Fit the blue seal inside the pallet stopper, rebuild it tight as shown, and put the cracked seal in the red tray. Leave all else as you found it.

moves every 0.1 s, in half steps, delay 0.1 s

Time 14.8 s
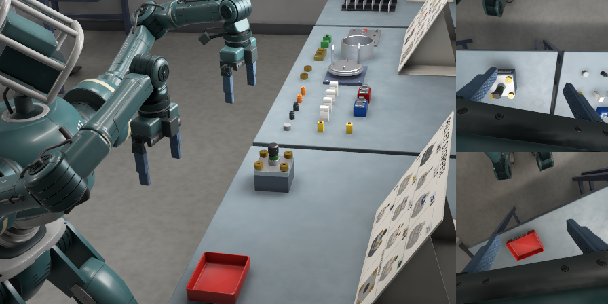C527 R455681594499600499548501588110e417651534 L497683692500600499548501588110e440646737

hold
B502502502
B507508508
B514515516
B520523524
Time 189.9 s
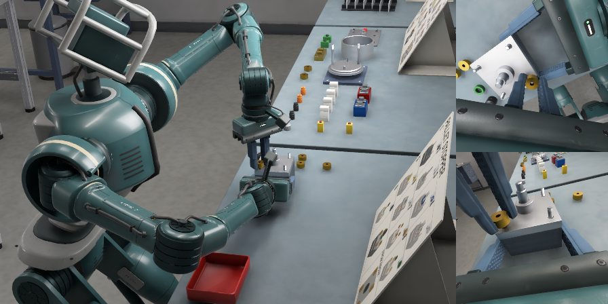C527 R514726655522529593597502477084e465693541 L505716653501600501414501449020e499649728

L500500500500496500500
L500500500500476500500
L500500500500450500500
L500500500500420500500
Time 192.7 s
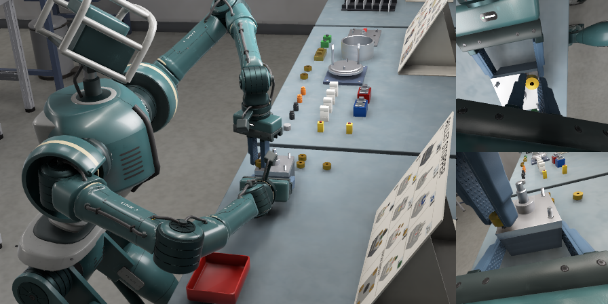C527 R514726655522529593597502477084e465693541 L505715654501600499415501552020e493638726

hold
hold
L500494500500500500500
L500488500
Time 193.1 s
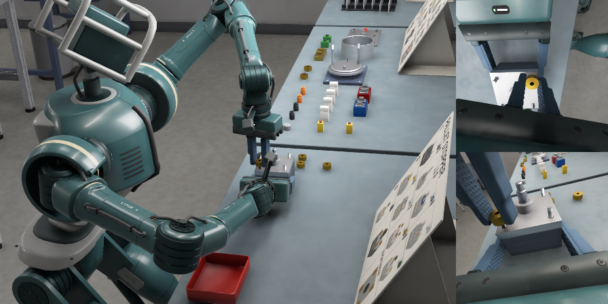C527 R514726655522529593597502477084e465693541 L505714654501600500412501548020e493638725

L500480500
L498472499
L499460502e492494507
L504454504
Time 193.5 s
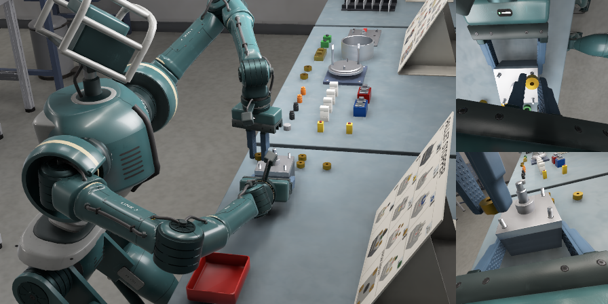C527 R514726655522529593597502477084e465693541 L505708654501600500412501548020e491636726

L527462518
L548476533
L564490541
L571498541
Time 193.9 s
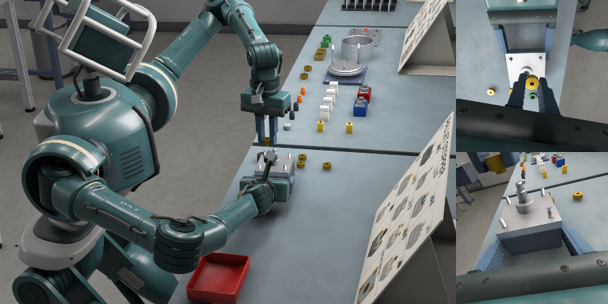C527 R514726655522529593597502477084e465693541 L514702660501600499412501548020e490638731

L571504541
L570508544e508526515
L569518546
L569528546
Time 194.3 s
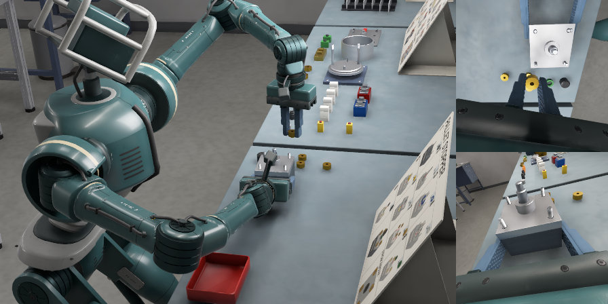C527 R514726655522529593597502477084e465693541 L530704670501600499412501548020e492643734

L569532546
L568534543
L564534541
L557538538
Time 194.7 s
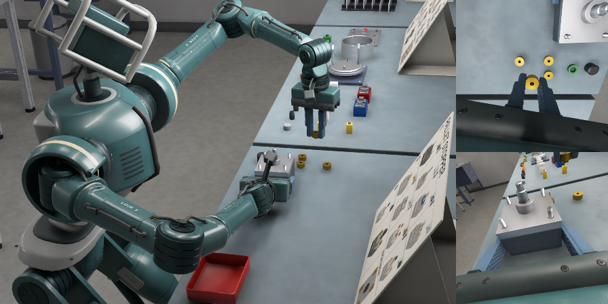C527 R514726655522529593597502477084e465693541 L545712680500600500412501548020e495648734

L536546523
L514556507
L504558500e513526502
L501554498
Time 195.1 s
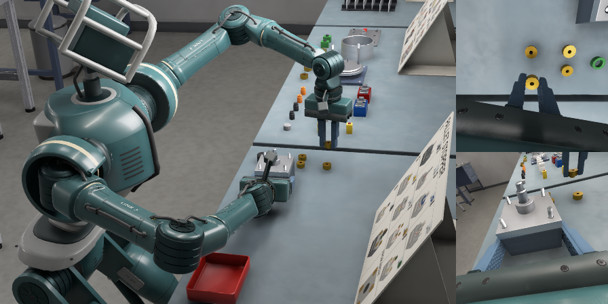C527 R514726655522529593597502477084e465693541 L550723683501600500412501548020e498654734

L500538500
L498522499
L498512499
L500508500
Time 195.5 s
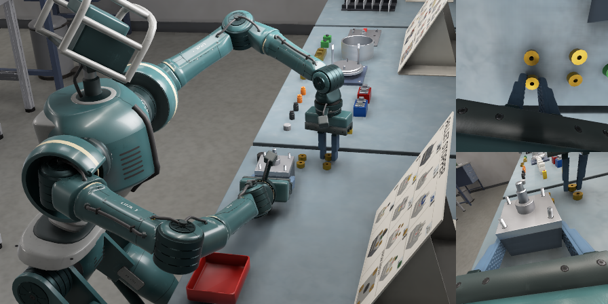C527 R514726655522529593597502477084e465693541 L550729682501600500412501548020e499656734

L500504500
hold
hold
L500500500500500500515
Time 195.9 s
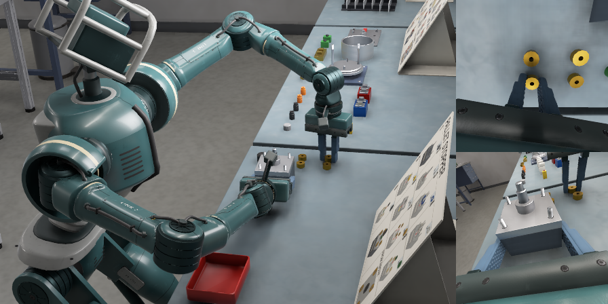C527 R514726655522529593597502477084e465693541 L550730682501600500412501548020e499656734

L500500500500500500510
hold
hold
hold
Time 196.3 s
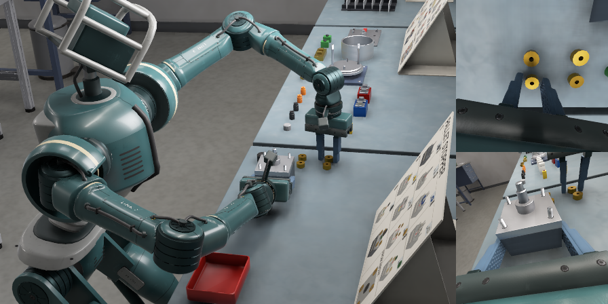C527 R514726655522529593597502477084e465693541 L550730683501600500412501548030e499656734

hold
L500492500
L501482498
L501474498
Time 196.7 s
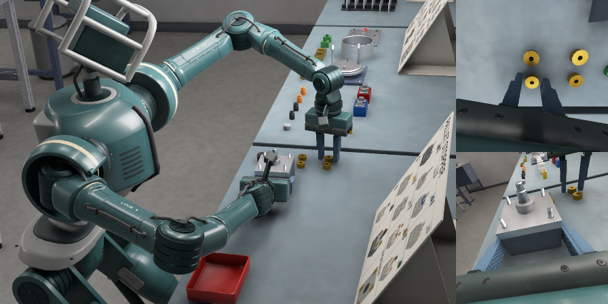C527 R514726655522529593597502477084e465693541 L550728682501600500412501548030e499655734

L498468499500502500500
L499456502500508500500
L499448502500516500512
L498444499500522500500
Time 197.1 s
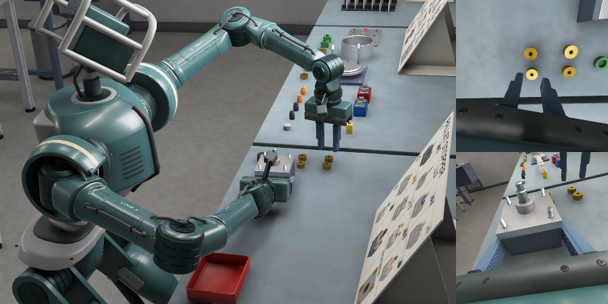C527 R514726655522529593597502477084e465693541 L550719683501600500416501554033e497652734

L497446496500528500500
L488458489500532500500
L476474486500534500500
L469484482500534500500
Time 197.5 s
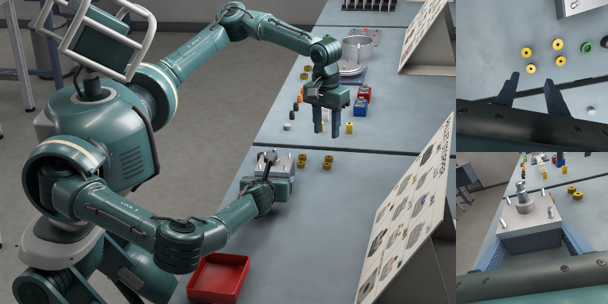C527 R514726655522529593597502477084e465693541 L547710681501600499431502572042e495649735

L467488481502534501500
L466490478502534501500e498502504
L465490476500534500500
L466492478500532500500
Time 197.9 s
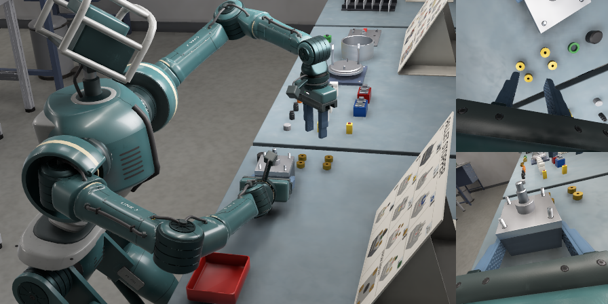C527 R514726655522529593597502477084e465693541 L539707676501600500452501588042e494649736

L467488477500534500500
L469488477499534502500
L468490479499534502500
L468490479500534500500
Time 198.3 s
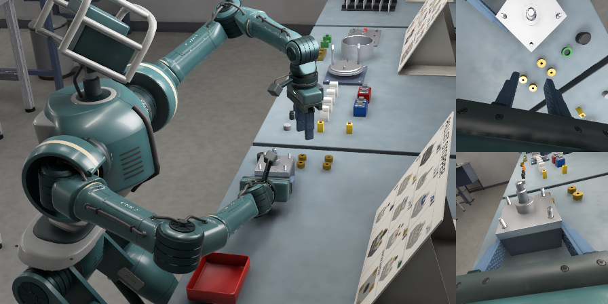C527 R514726655522529593597502477084e465693541 L532705672501600499476501597042e494647735

L468490479500534500500
L468490479500534500500
L468490479500532500500
L461496476500532500500
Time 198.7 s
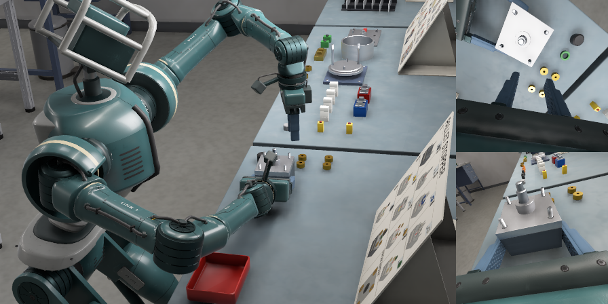C527 R514726655522529593597502477084e465693541 L525703667501600499502501600042e493646734

L454502472499530502500e505500494
L455510470499526502500
L460520473500520500500
L474526485500512500500
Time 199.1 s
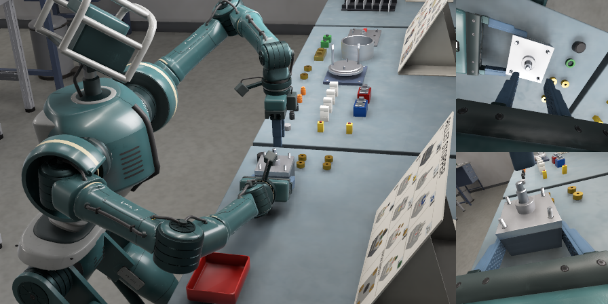C527 R514726655522529593597502477084e465693541 L516705661500600499522501598042e494645732

L489528495
L496528500
L498528499
L500528500
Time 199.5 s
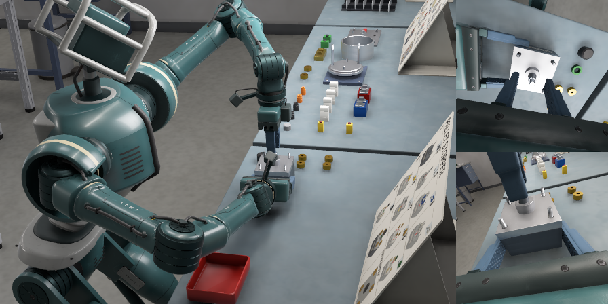C527 R514726655522529593597502477084e465693541 L514711661500600499524501597042e496647732

L501528498
L501522498
L500516500e504512500
L500508500
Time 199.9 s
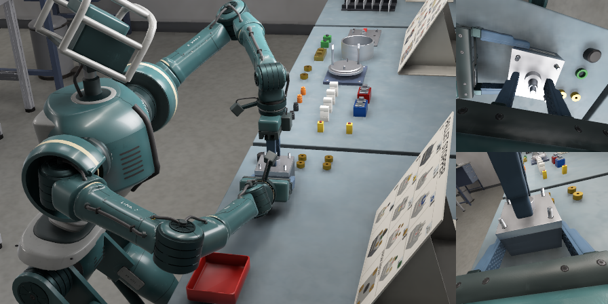C527 R514726655522529593597502477084e465693541 L514716661500600499524501597042e497649732

hold
hold
hold
L499502502500500500494
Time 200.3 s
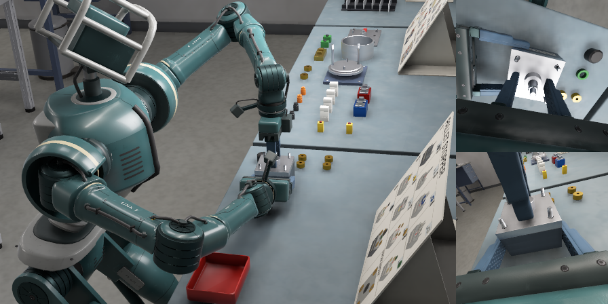C527 R514726655522529593597502477084e465693541 L514717661500600499524501597042e497649732

L501502503
hold
hold
L500500500500500500464
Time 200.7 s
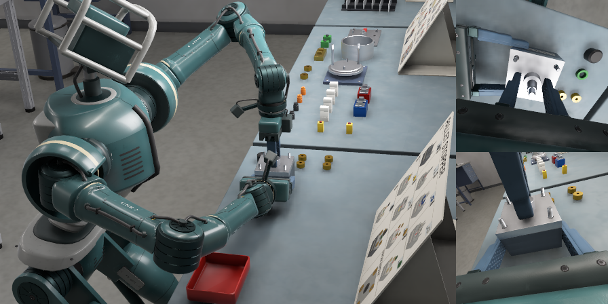C527 R514726655522529593597502477084e465693541 L514717661500600499524501597036e497649732

hold
hold
hold
hold
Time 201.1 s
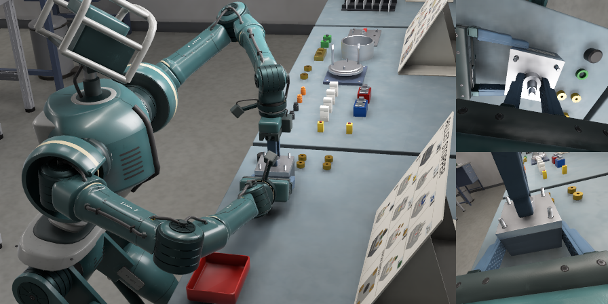C527 R514726655522529593597502477084e465693541 L514717661500600499524501597027e497649732

hold
L500498500
L502496501
L502492501
L500488500
L498486499
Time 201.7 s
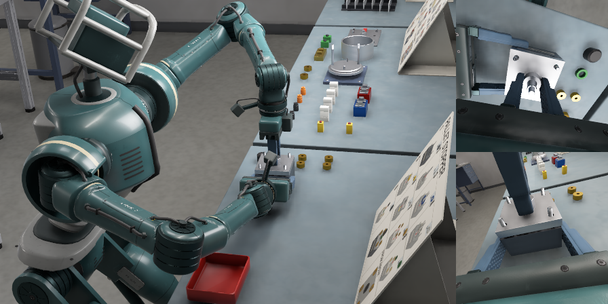C527 R514726655522529593597502477084e465693541 L515716661500600499524501597027e496649732

L498486499
L500488500
L500488500
L500484500
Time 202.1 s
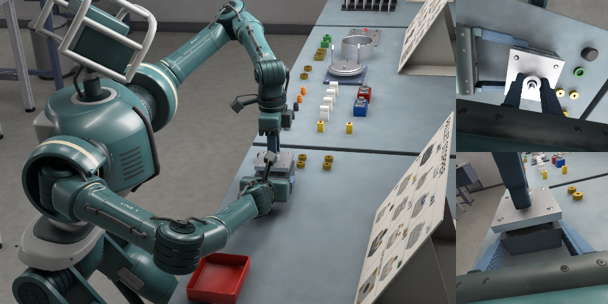C527 R514726655522529593597502477084e465693541 L514713661500600499524501597027e496648732

L500482500
L500482500
L500480500
L500478500
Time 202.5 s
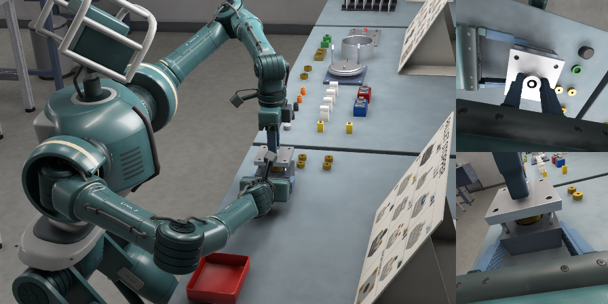C527 R514726655522529593597502477084e465693541 L514709661500600499524501597027e495646732

L500474500
L500470500
L500468500
L500472500e498496499
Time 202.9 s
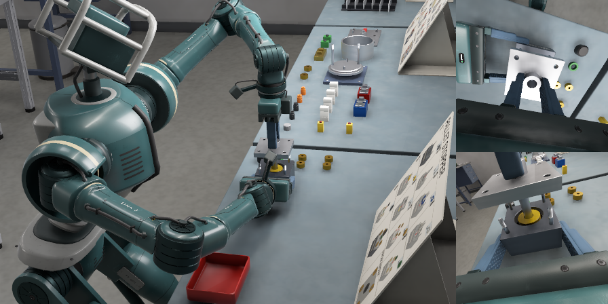C527 R514726655522529593597502477084e465693541 L514703661500600499524501597027e493644732

L500480500
L500490500
hold
hold
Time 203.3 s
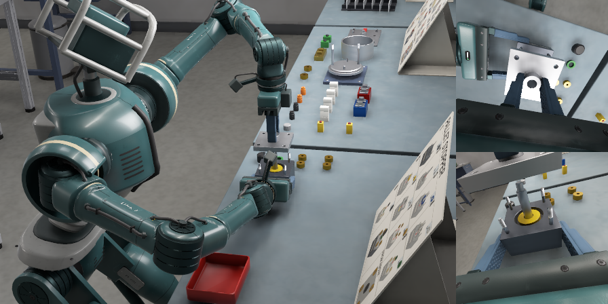C527 R514726655522529593597502477084e465693541 L515701661500600499524501597027e493644732

hold
L513500497
L530498495
L547498492
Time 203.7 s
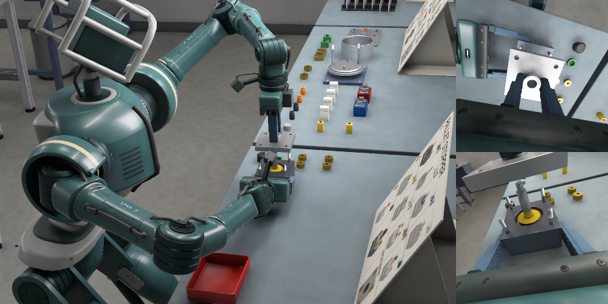C527 R514726655522529593597502477084e465693541 L518700660500600499524501597027e494644731

L556496490
L560498492
L560502492
L561508490e522514471
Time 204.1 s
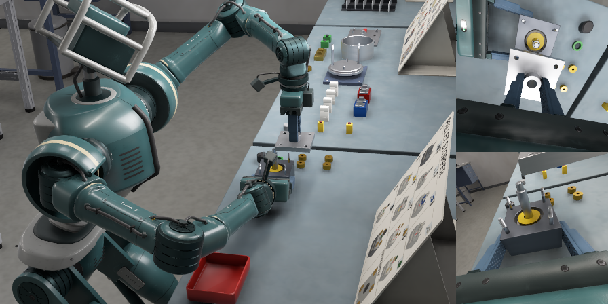C527 R514726655522529593597502477084e465693541 L531701659500600499524501597027e498645725

L561514490
L556520490
L548524493e521524477
L533536497
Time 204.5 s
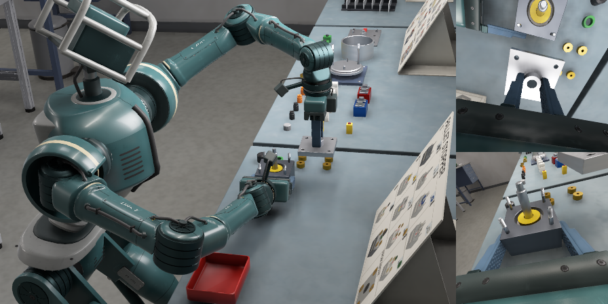C527 R514726655522529593597502477084e465693541 L543705657500600499524501597027e503649719

L517546497
L505550498
L500552500
L498550499
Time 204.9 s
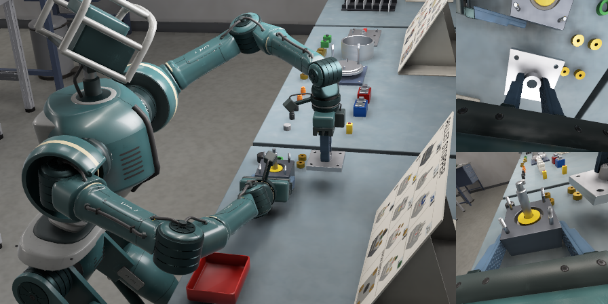C527 R514726655522529593597502477084e465693541 L545716656500600499524501597027e505654718

L498548499
L498536499
L500526500
L500518500
